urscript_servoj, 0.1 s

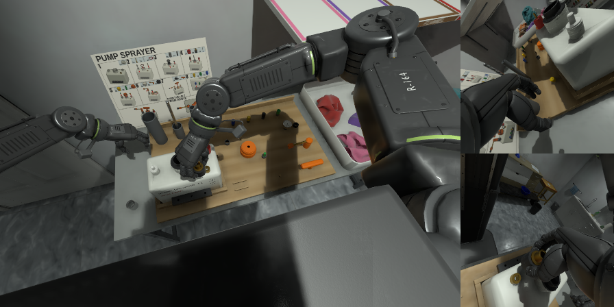R joints 92 29 -109 114 116 -47 -55, 337 12 225, -2 -1 -100, -57 82 0, 26, tips 12 18 104, 20 57 106, 6 57 105, -9 36 47, -18 35 43. L joints 73 52 -98 85 117 -45 -66, 514 208 131, 0 0 -100, -18 98 0, 49, tips 12 -8 104, 20 -69 105, 5 -70 105, -8 -34 55, -18 -33 50. Torso joints 851. Base. Head -15 61. Camera 117 -16 683, 46 -13 -88, -26 -97 0
servoj([1.6017, 0.5054, -1.8986, 1.9915, 2.0160, -0.8271, -0.9562]) # right
rq_move(171) # right
set_thumb([0.012, 0.018, 0.104]) # right
set_index([0.020, 0.057, 0.106]) # right
set_middle([0.006, 0.057, 0.105]) # right
set_ring([-0.009, 0.036, 0.047]) # right
set_little([-0.018, 0.035, 0.043]) # right
servoj([1.2692, 0.9121, -1.7109, 1.4793, 2.0452, -0.7925, -1.1455]) # left
rq_move(100) # left
set_thumb([0.012, -0.008, 0.104]) # left
set_index([0.020, -0.069, 0.105]) # left
set_middle([0.005, -0.070, 0.105]) # left
set_ring([-0.008, -0.034, 0.055]) # left
set_little([-0.018, -0.033, 0.050]) # left
set_torso([0.851])
set_base([0.000, 0.000, 0.0000])
set_head([-0.2643, 1.0682])

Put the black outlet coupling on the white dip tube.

servoj([1.5854, 0.2783, -1.8065, 1.7637, 2.1367, -0.9731, -1.1062]) # right
rq_move(219) # right
set_thumb([0.015, 0.040, 0.097]) # right
set_index([0.019, 0.045, 0.102]) # right
set_middle([0.005, 0.048, 0.102]) # right
servoj([1.2746, 0.9159, -1.7103, 1.4851, 2.0451, -0.7960, -1.1411]) # left
set_index([0.020, -0.070, 0.105]) # left
set_ring([-0.009, -0.034, 0.055]) # left
set_little([-0.017, -0.033, 0.049]) # left
set_torso([0.848])
set_base([0.000, 0.000, 0.0001])
